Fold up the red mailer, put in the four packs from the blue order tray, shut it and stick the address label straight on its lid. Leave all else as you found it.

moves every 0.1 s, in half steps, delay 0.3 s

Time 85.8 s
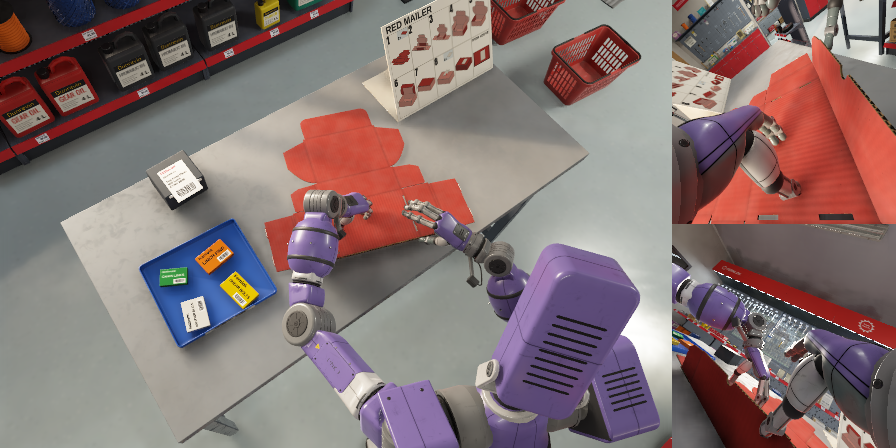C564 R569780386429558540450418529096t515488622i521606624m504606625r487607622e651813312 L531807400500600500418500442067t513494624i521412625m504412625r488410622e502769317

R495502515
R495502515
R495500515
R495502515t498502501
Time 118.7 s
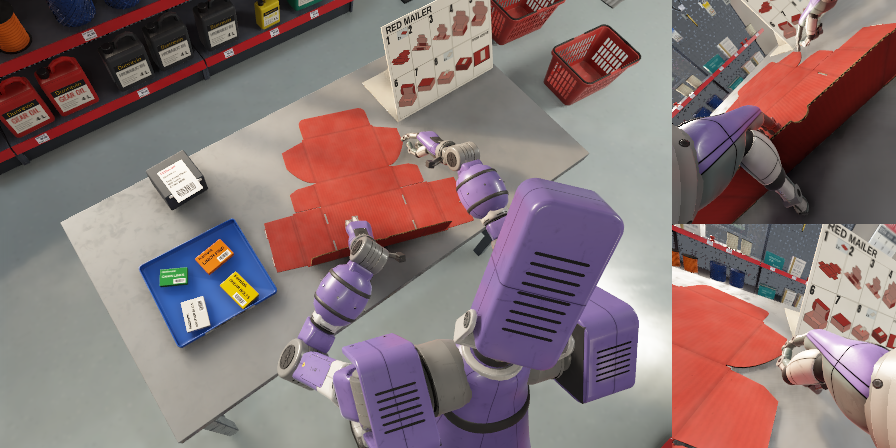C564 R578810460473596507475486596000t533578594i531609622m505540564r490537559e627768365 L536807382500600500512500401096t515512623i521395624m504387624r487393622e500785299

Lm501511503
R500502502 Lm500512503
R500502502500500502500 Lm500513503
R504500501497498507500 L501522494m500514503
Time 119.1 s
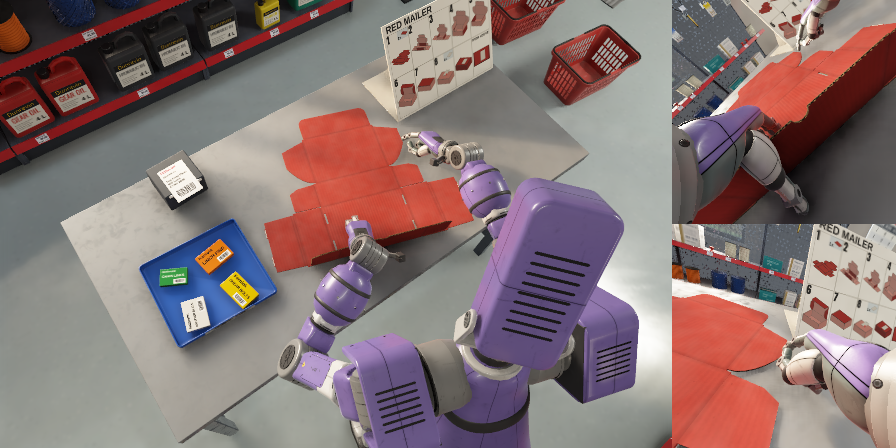C564 R578810460467594504476487596000t533578594i529610621m505540564r490537559e627768365 L536807383500600501512501401096t515512623i521395624m504388624r487393622e500785299

R509498502494498511500 L503520493487498498500t500499500m500515504
R513494504492498520500 L506516491491496498500m500517504
R517490503489498527500 L510510488493496497500m501518504
R516490501487496529500 L512506487494496499500t500501500m501519503
R515490501485496529500 L512502489496496499500m501517502
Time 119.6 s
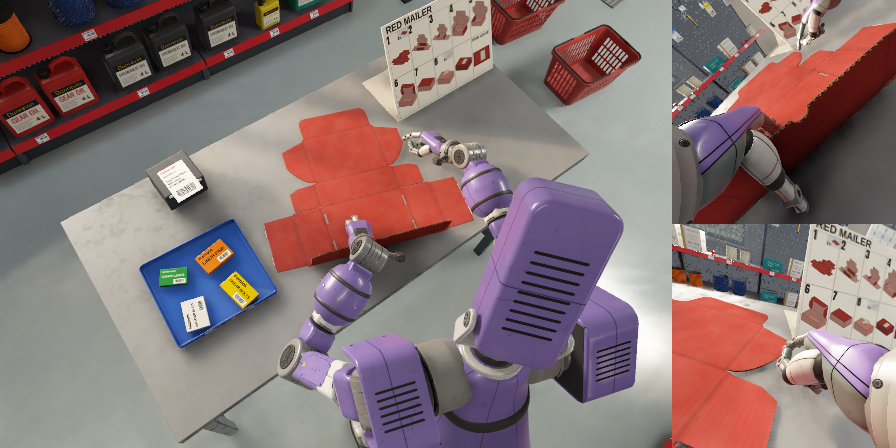C564 R579809460463593502476488596000t533578594i529610621m505540564r490537559e628767365 L536807383500600501512501401096t515512623i521395624m504388624r487393622e500785299

R510488500485498529500 L513502491498496498500
R508486498485500525500 L515500493500494500500
R505488497480506520500 L517500495502494500500m500502500
R504488497475510517500 L518500496502494500500m500498500
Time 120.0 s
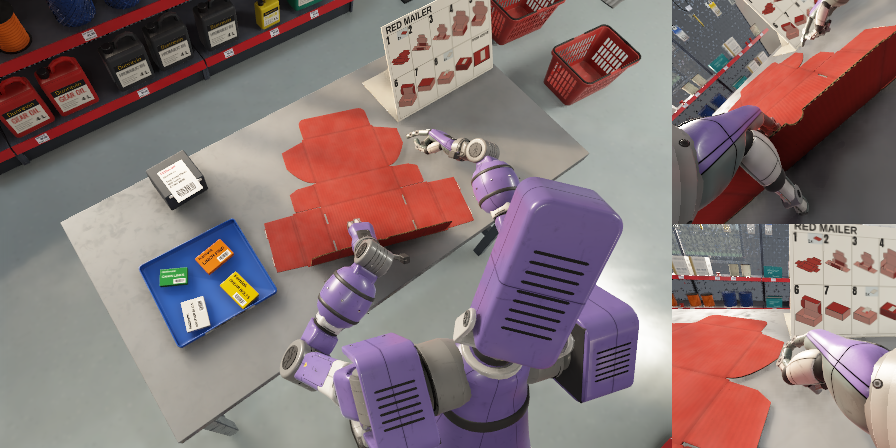C564 R582807460445583493475492597000t533578594i529610621m505540564r490537559e629764368 L538806381500600502515502401096t515513623i521395624m504400627r487393622e501786298

R503488495473510516500 L514500499502494502500m500490499
R503488495472510514500 L514500499502494502500m500489499
R503488495472510514500 L516500499502496500500
R505486495472510514500 L516500501502496500500m500496499
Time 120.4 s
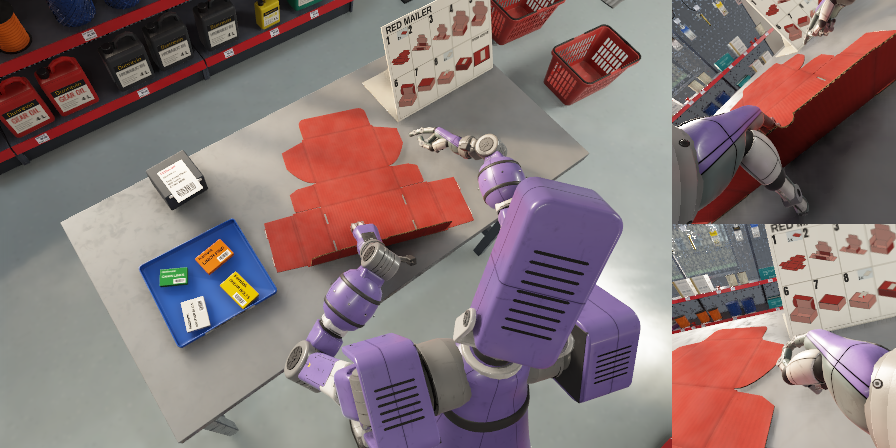C564 R582803459432571484480502598000t533578594i529610621m505540564r490537559e629761370 L541806380499600504519504402096t515513623i521395624m504405627r487393622e504788298

R505488495472510514500 L516502501502496500500
R503488495472510514500 L516502501502496500500
R503488493472510514500 L515502501502496502500
R503488493472510514500 L515502501502494502500
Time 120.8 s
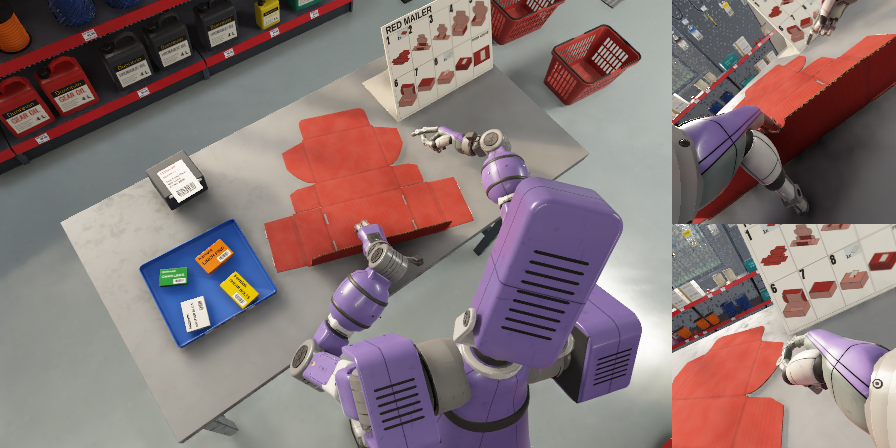C564 R583800458423560476486520597000t533578594i529610621m505540564r490537559e630757372 L544806381499600506523506403096t515512623i521395624m504394626r487393622e507789299

R502488491472510514500 L515502503
R502488491472510514500 L515502503502496500500
R502486491472510514500 L515502503502496500500
R502484491474510513500 L515502503502496500500
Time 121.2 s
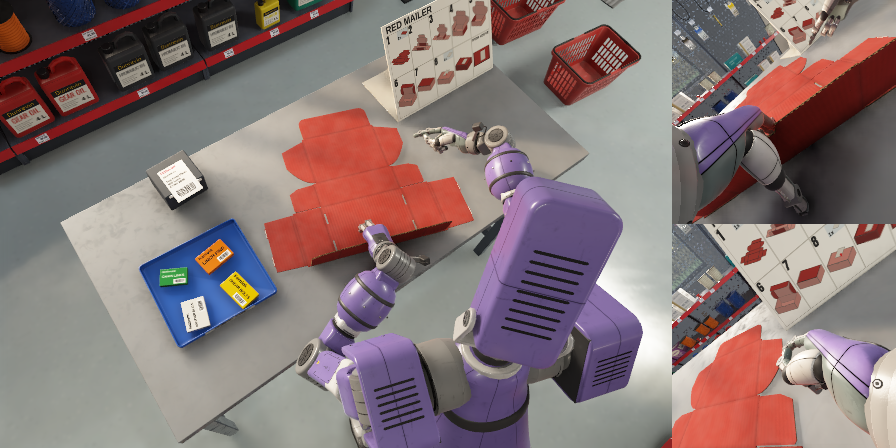C564 R583796457416546472490538592000t533578594i529610621m505540564r490537559e630754374 L547806381498600507526508404096t515512623i521395624m504394625r487393622e511790300

R503488493480508510500 L511500502
R501494496485506507500 L508500500500498502500
R500498498491504506500
hold
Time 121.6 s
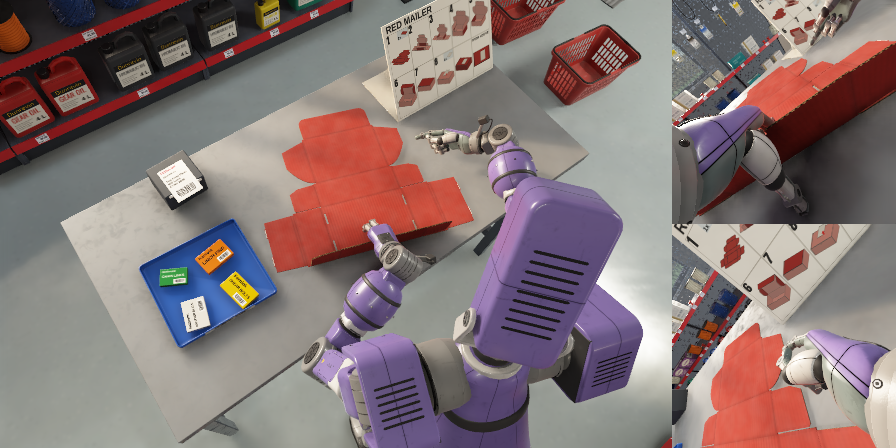C564 R583793455410531470492555583000t533578594i529610621m505540564r490537559e631753374 L550806382498600509529509405096t515512623i521395624m504394625r487393622e514790301

L500502500
hold
hold
hold
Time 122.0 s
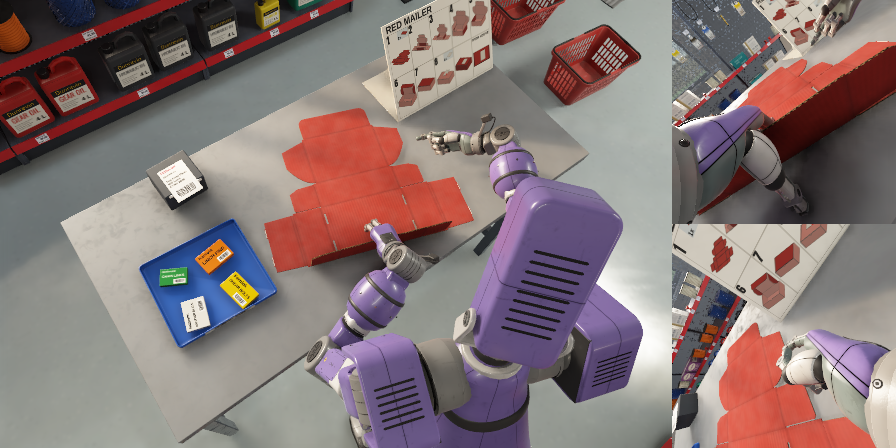C564 R583792454408525471492561579000t533578594i529610621m505540564r490537559e631753374 L551806382497600509530509405096t515512623i521395624m504394625r487393622e515790301

R500498498
R501498496
hold
hold
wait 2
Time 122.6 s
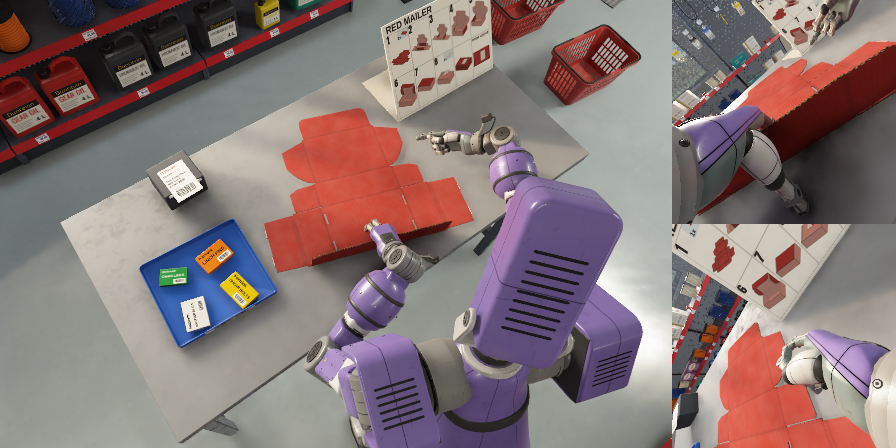C564 R583791454408526471492560579000t533578594i529610621m505540564r490537559e631755374 L551806382497600509530509405096t515512623i521395624m504394625r487393622e515790301

Rt500499503m500500501
Rt498486516i498499501m500498512r500498505
Rt494460529i495497502m500510541r500499527
Rt489432528i493496502m499541556r498521555
Rt486428513m499564544r497557555
Rt488451500i497498501m499554519r498568532
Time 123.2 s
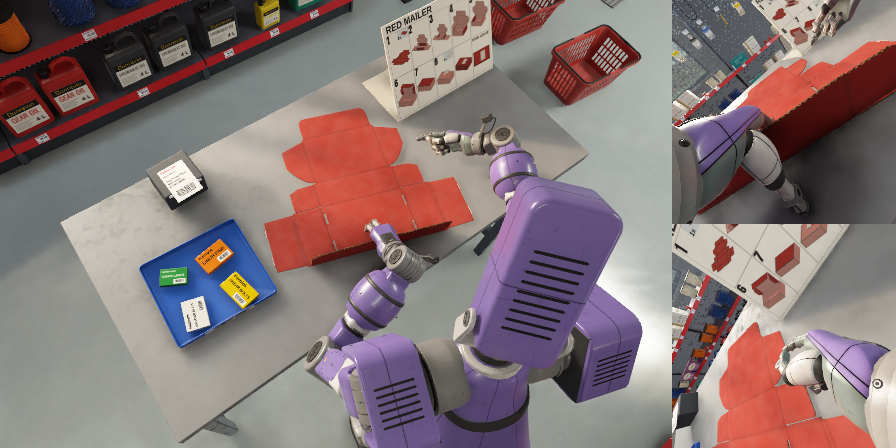C564 R583791454408526471492560579000t532570605i528610622m505538572r490536563e632755373 L551806382497600509530509405096t515513623i521395624m504394625r487393622e515790301

Rt492474495
Rm500510499r500519498
Rr500507498
hold
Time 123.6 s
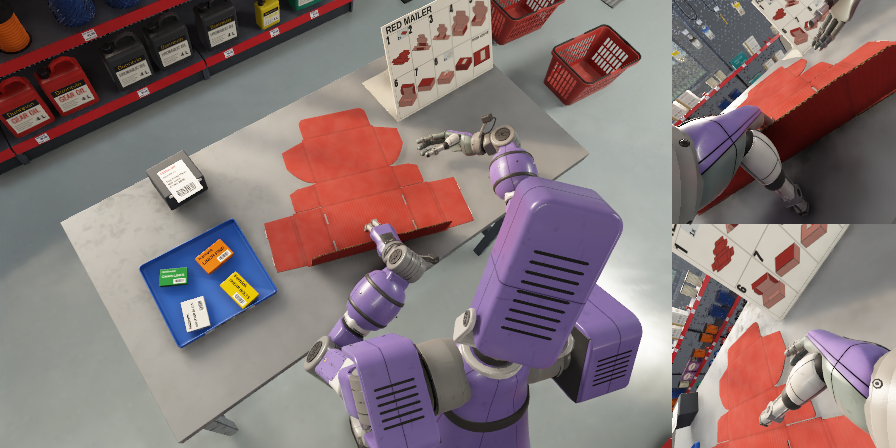C564 R583791454408526471492560579094t517494625i521606624m504600626r488595624e632755373 L551806382497600509530509405096t515513623i521395624m504394625r487393622e515790301

Lt500499500i500501500m500501500r500501500
Lt500495501i500505501m500505500r500505500
Lt500494502i500505501
Lt500491501m500505500r500504500
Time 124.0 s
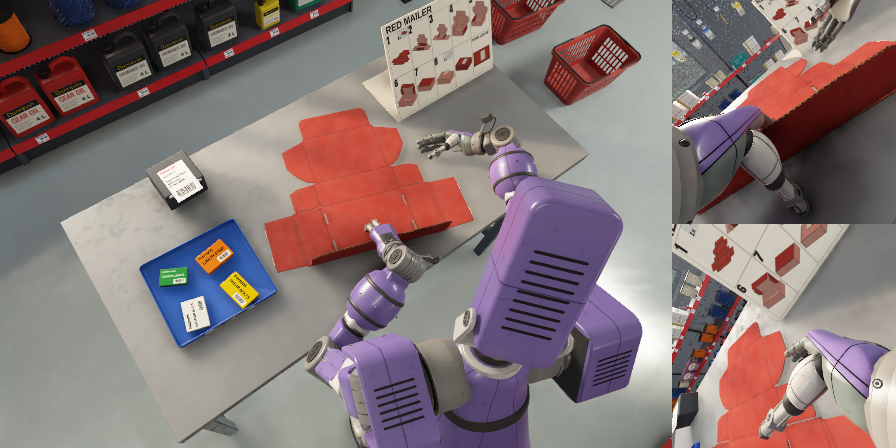C564 R583791454408526471492560579096t515488623i521606624m504606625r488607622e632755373 L551806382497600509530509405096t515512623i521395624m504394625r487393622e515790301

Lm500505500r500504500
Li500496498m500505500r500504500
Lt500495500i500496498m500505500r500504500
Lt500494500i500496498m500505500r500504500
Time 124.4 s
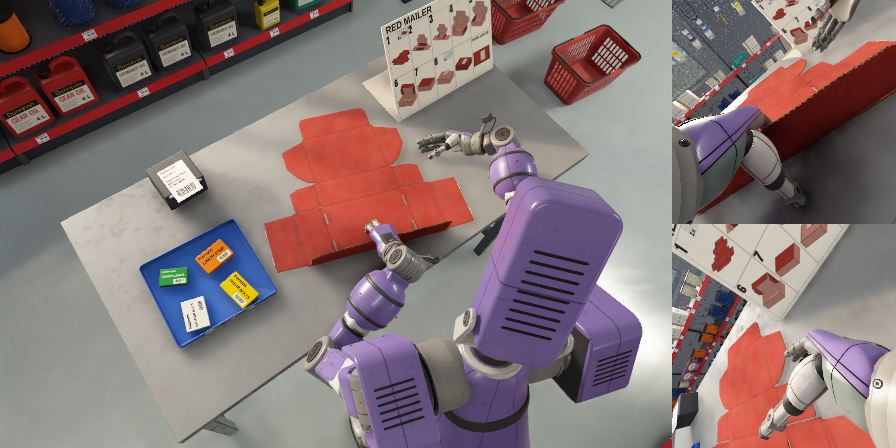C564 R583791454408526471492560579096t515488623i521606624m504606625r488607621e632755373 L551806382497600509530509405088t515505625i521405627m504399625r488399622e515790301

Lt500494500i500491498m500505500r500505500
Lt500494500m500505500r500505500
Lt500494500m500505500r500505500
Lt500494500m500505500r500505500
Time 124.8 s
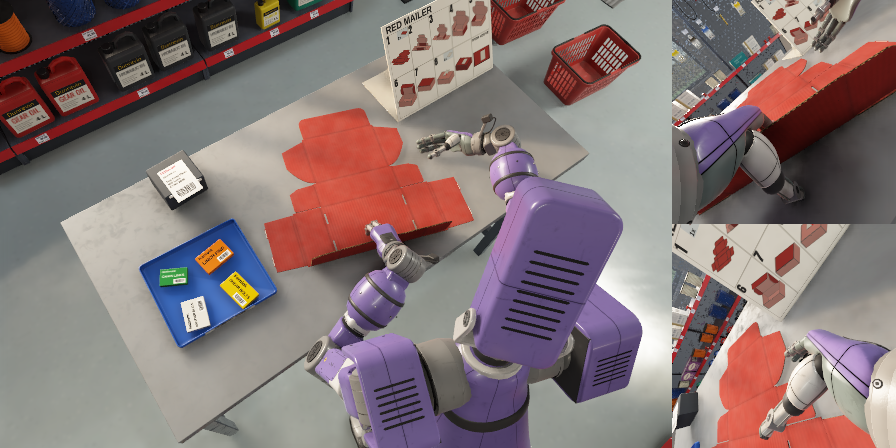C564 R583791454408526471492560579096t515488623i521606624m504606625r488607621e632755373 L551806382497600509530509405079t515499624i521405627m504406625r488404622e515790301

Lt500494500m500505500r500505500
Lt500495500m500505500r500505500
Lt500495500m500505500r500505500
Lt500495500m500505500r500505500
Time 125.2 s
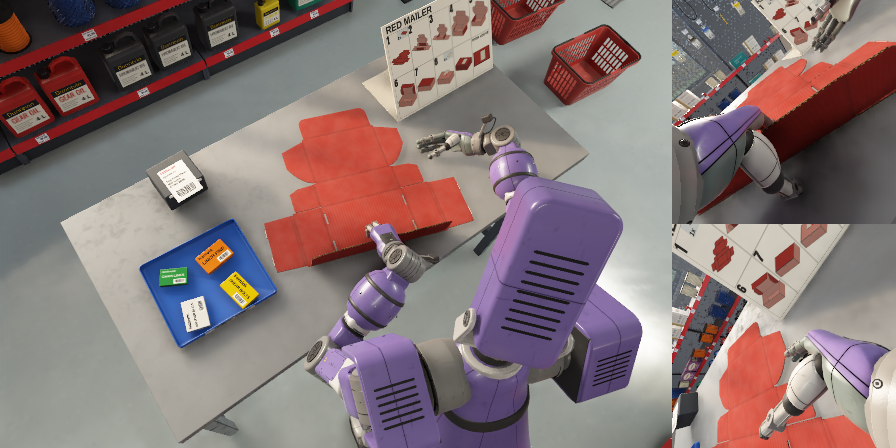C564 R583791454408526471492560579096t515488623i521606624m504606625r488607621e632755373 L551806382497600509530509405073t515493624i521398625m504412625r488411622e515790301

Lm500505500r500505500
Lt500496500m499505500r500505500
Lt500496500m499505500r500505500
Lm500505500r500505500
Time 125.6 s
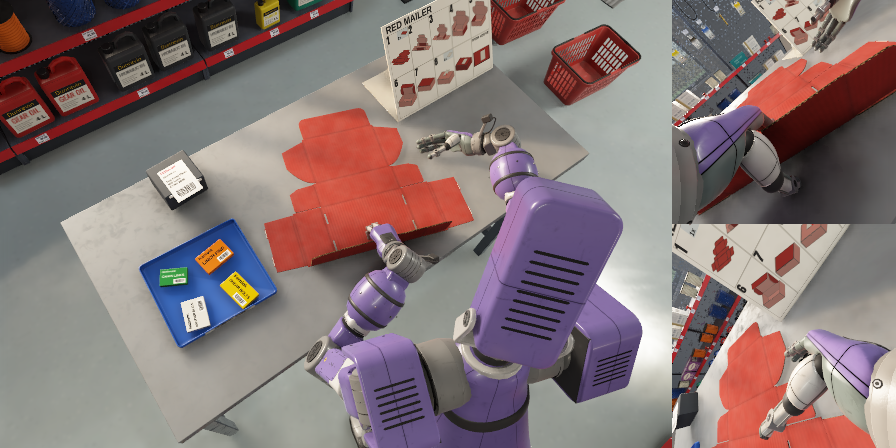C564 R583791454408526471492560579096t515488623i521606624m504606625r488607621e632755373 L551806382497600509530509405065t515488624i521398625m505419625r488417622e515790301

Lt500497500m500505500r500505500
Lt500497500m500505500r500505500
Lm500505500r500505500
Lt500497500m500505500r500505500
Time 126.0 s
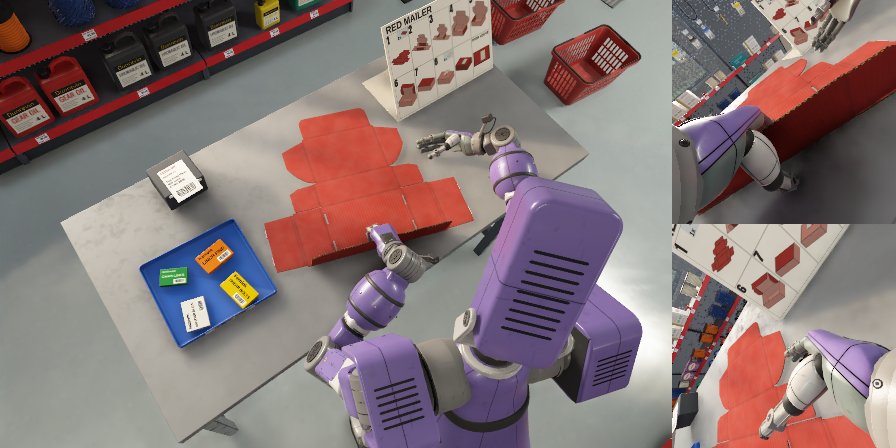C564 R583791454408526471492560579096t515487623i521606624m504606625r488607621e632755373 L551806382497600509530509405058t515484624i521398625m504425625r488424622e515790301

Lm500505500r500505500
Lt500497500m500505500r500505500
Lt500497500m500505500r500505500
Lt500497500m500505500r500505500
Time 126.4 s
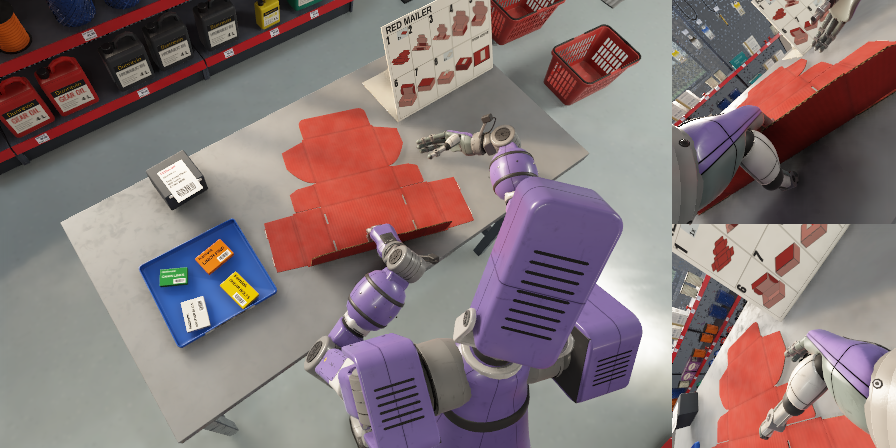C564 R583791454408526471492560579096t515488623i521606624m504606625r488607621e632755373 L551806382497600509530509405052t515481624i521398625m504432625r488430622e515790301

Lt500497500m500505500r500505500
Lt500497500m500505500r500505500
Lt500497500m500505499r500505500
Lt500497500m500501499r500505500
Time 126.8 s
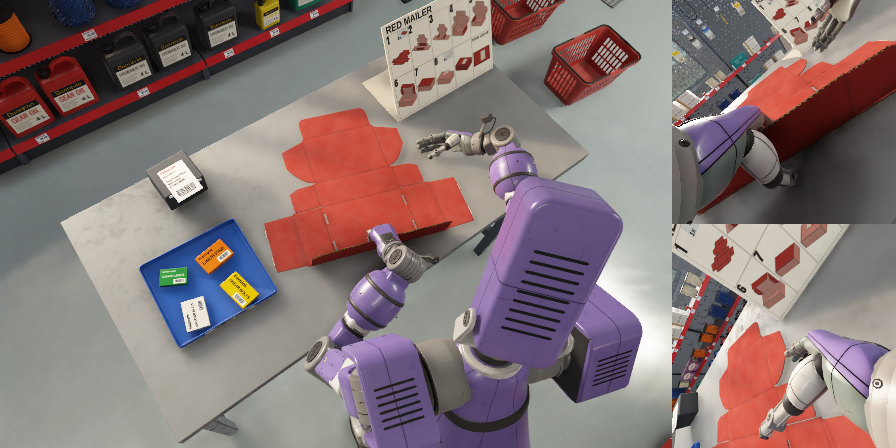C564 R583791454408526471492560579096t515488623i521606624m504606625r488607621e632755373 L551806382497600509530509405045t515478624i521398625m504438625r488437622e515790301

Lt500497500m500499500r500505500
Lt500497500r500506500
Lt500497500r500500499
Lt500497500
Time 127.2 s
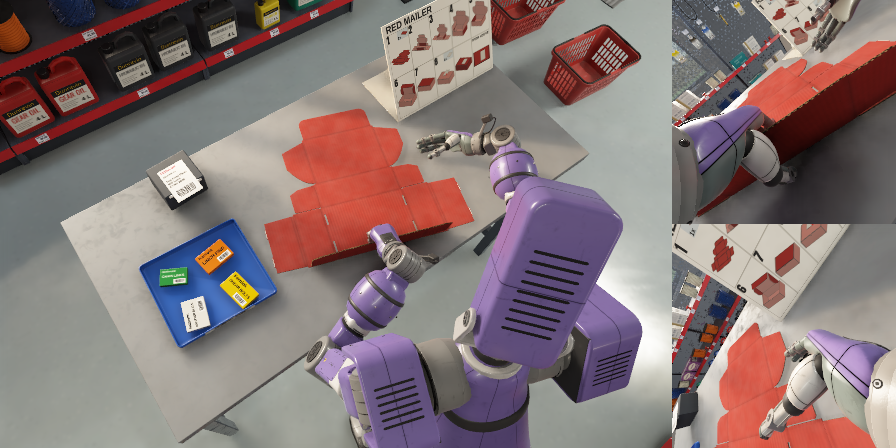C564 R583791454408526471492560579096t515487623i521606624m504606625r488607621e632755373 L551806382497600509530509405040t515474624i521398625m504442625r488443622e515790301

Lt500497500r500498500
Lt500497500
Lt500497500
Lt500497500
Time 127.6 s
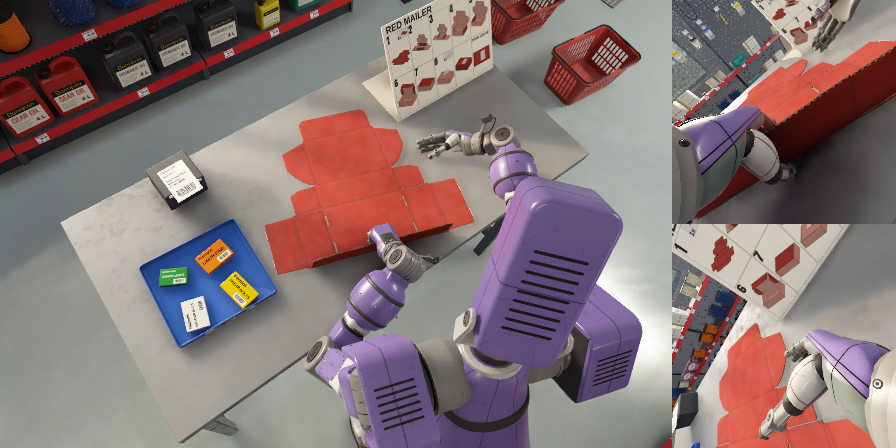C564 R583791454408526471492560579096t515487623i521606624m504606625r488607621e632755373 L551806382497600509530509405036t515470624i521398625m504440625r488444621e515790301

Lt500497500
Lt499497500
Lt499497500
Lt500497500
Lt500497500
Lt500497500
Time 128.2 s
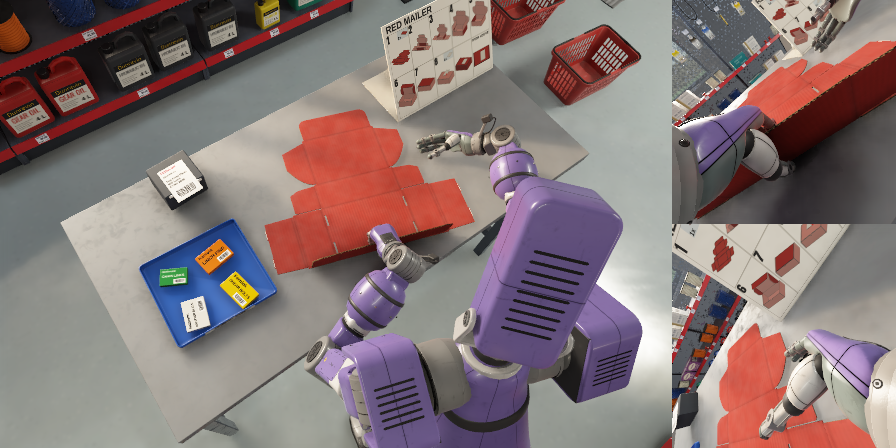C564 R583791454408526471492560579096t515487623i521606624m504606625r488607621e632755373 L551806382497600509530509405032t515466624i521398625m504440625r488444622e515790301

Lt500497500
Lt500497500
Lt500500499i500499500m500501500r500491500
Lt501492497i500504501m500503499r500480500
